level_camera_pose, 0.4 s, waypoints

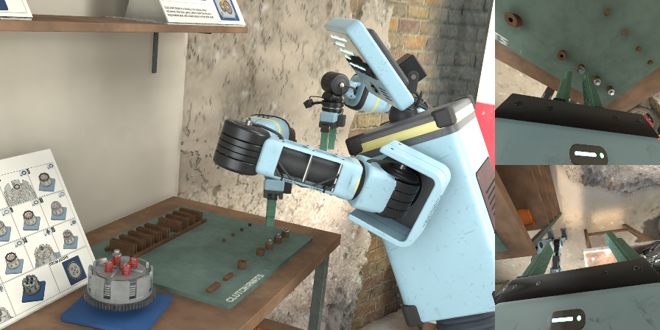R 292 411 2008, 0 100 0, 35 0 94, 100. L 102 513 1544, 0 100 0, 2 0 100, 22. Base. Camera 602, 2 24 97, 100 -9 0
R573603752500600500535500594100 L525628636500600500502500600022 B500500500

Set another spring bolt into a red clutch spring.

L527635638500600500492500600022
